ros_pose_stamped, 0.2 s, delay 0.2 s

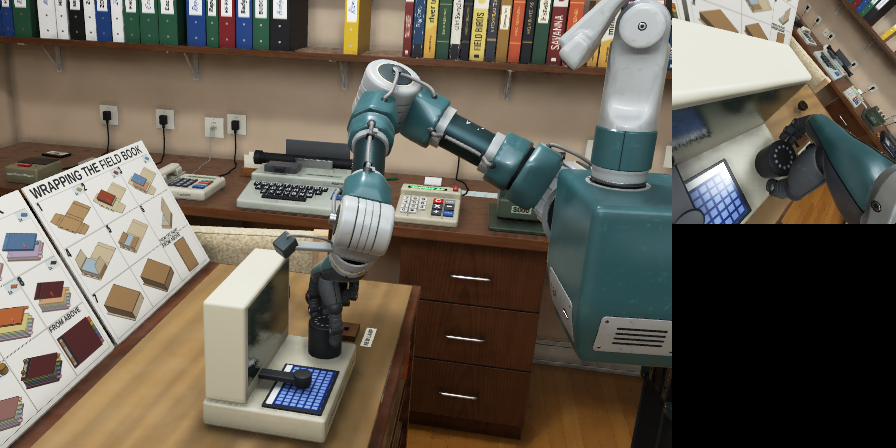R 434 -45 96, 0 0 -100, 36 -93 -1, 62, tips 14 8 124, 24 84 125, 6 85 125, -10 40 62, -22 40 55. Camera 354 914 579, 7 -95 -31, -100 -9 3
pose: {position: {x: 0.4340, y: -0.0446, z: 0.0965}, orientation: {x: -0.983, y: -0.184, z: 0.001, w: 0.002}}
gripper: {position: 0.0616}
thumb: {thumb_x: 0.0144, thumb_y: 0.0078, thumb_z: 0.1242}
index: {index_x: 0.0238, index_y: 0.0843, index_z: 0.1253}
middle: {middle_x: 0.0061, middle_y: 0.0845, middle_z: 0.1248}
ring: {ring_x: -0.0100, ring_y: 0.0403, ring_z: 0.0616}
little: {little_x: -0.0217, little_y: 0.0399, little_z: 0.0553}

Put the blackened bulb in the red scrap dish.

pose: {position: {x: 0.4330, y: -0.0507, z: 0.1257}, orientation: {x: -0.984, y: -0.176, z: -0.007, w: 0.000}}
gripper: {position: 0.0484}
thumb: {thumb_x: 0.0154, thumb_y: 0.0190, thumb_z: 0.1242}
index: {index_x: 0.0238, index_y: 0.0805, index_z: 0.1252}
middle: {middle_x: 0.0061, middle_y: 0.0798, middle_z: 0.1245}
ring: {ring_x: -0.0099, ring_y: 0.0399, ring_z: 0.0649}
little: {little_x: -0.0212, little_y: 0.0388, little_z: 0.0595}
